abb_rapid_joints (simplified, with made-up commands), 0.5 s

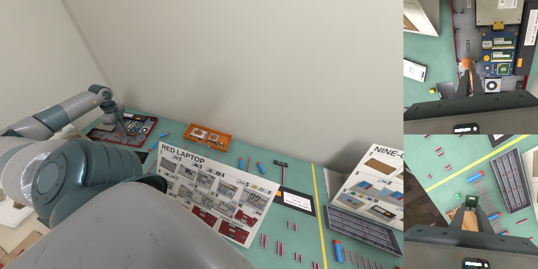R joints 99 78 -119 131 -102 74 -18, 403 -412 93, 0 0 -100, 95 -31 0, 32. L joints 120 120 -121 100 -105 89 108, 228 746 65, -1 -1 -100, 83 56 -1, 9. Torso joints 735. Base. Head 40 49. Camera 112 52 658, 50 43 -75, 64 -76 0
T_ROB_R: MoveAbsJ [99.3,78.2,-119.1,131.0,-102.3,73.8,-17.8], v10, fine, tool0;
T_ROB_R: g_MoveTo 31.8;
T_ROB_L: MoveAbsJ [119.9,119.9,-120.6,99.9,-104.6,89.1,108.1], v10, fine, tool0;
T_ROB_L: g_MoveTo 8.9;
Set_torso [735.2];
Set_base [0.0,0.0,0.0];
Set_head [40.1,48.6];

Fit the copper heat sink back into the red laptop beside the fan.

T_ROB_R: MoveAbsJ [99.3,78.3,-119.1,131.2,-102.3,73.9,-17.8], v10, fine, tool0;
T_ROB_R: g_MoveTo 0.3;
T_ROB_L: MoveAbsJ [119.5,100.7,-132.9,85.4,-94.4,75.9,104.6], v300, fine, tool0;
T_ROB_L: g_MoveTo 0.0;
